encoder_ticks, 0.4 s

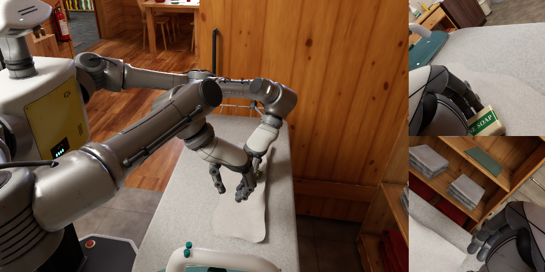R joints 92 61 -70 107 -110 77 -113, 618 -127 1025, 2 0 -100, 100 3 2, 22, tips 15 32 134, 25 70 136, 7 69 136, -11 70 132. L joints 67 37 -44 81 106 -92 -62, 661 101 905, 0 0 -100, 45 89 0, 36, tips 14 -25 134, 25 -77 135, 6 -77 135, -11 -76 131. Torso joints 634. Camera 661 -646 1496, -16 83 -54, 98 19 -1
3094,2744,1247,3264,801,2929,761,22,15,32,134,25,70,136,7,69,136,-11,70,132,2814,2474,1551,2966,3251,997,1337,36,14,-25,134,25,-77,135,6,-77,135,-11,-76,131,634

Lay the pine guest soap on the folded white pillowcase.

3093,2744,1247,3264,801,2928,760,22,16,31,134,25,71,136,7,69,136,-11,70,132,2808,2475,1550,2968,3246,1002,1333,21,14,-35,132,24,-71,134,6,-76,134,-11,-73,131,634
